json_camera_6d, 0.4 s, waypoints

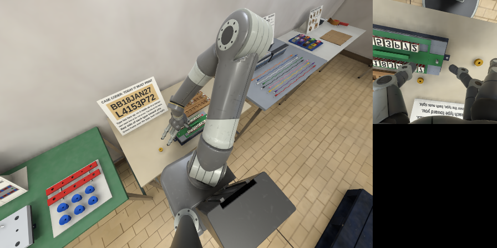R -47 44 874, 0 52 85, -72 59 -36, 81, tips 0 -58 176, 30 125 157, 0 46 178, -30 124 157. Base. Camera 872, 0 -53 -85
{"arm": {"position": [-0.047, 0.044, 0.874], "rotation": [0.696, 0.612, -0.375, -0.718, 0.594, -0.362], "gripper": 0.081, "thumb": [0.000, -0.058, 0.176], "index": [0.030, 0.125, 0.157], "middle": [0.000, 0.046, 0.178], "ring": [-0.030, 0.124, 0.157]}, "base": [0.000, 0.000, 0.000]}

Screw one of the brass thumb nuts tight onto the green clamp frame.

{"arm": {"position": [-0.120, 0.092, 0.846], "rotation": [0.763, 0.551, -0.338, -0.646, 0.649, -0.402], "gripper": 0.055, "thumb": [0.000, -0.042, 0.176], "index": [0.030, 0.125, 0.156], "middle": [0.000, 0.034, 0.178], "ring": [-0.030, 0.125, 0.156]}, "base": [0.000, 0.000, 0.000]}
